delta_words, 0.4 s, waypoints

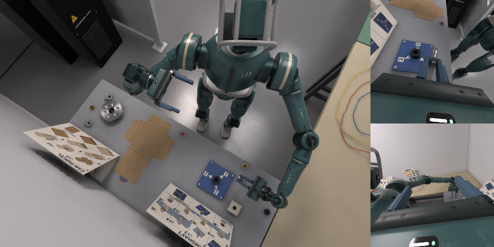R -44 708 311, 90 7 -42, -43 3 -90, 110. L 227 1154 31, -69 55 48, 57 0 82, 19. Base. Camera 1304, -5 96 28, 100 5 0

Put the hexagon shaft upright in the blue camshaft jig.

R right 0 L left 43 up 6 away 1 tipaway 8 ccw 18 tipleft 17 close 19 B500500500
